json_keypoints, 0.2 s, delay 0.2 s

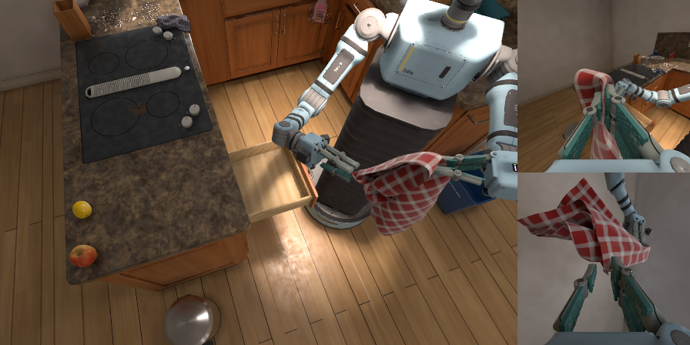R 526 -102 1309, 30 92 26, -33 -16 93, 24. L 519 47 1451, 16 -95 -26, -99 -15 -7, 3. Camera 923 -159 1970, -39 -20 -90, -45 89 0
{"right": {"points": [490.0, -211.7, 1278.1, 533.0, -98.1, 1288.9, 518.6, -104.9, 1329.7]}, "left": {"points": [499.8, 161.3, 1481.9, 507.8, 45.2, 1450.4, 530.8, 48.7, 1452.0]}}

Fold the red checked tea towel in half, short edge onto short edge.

{"right": {"points": [490.6, -203.6, 1280.7, 533.6, -89.9, 1291.5, 519.2, -96.8, 1332.3]}, "left": {"points": [499.7, 161.2, 1482.0, 509.3, 45.4, 1450.6, 529.0, 48.4, 1452.0]}}
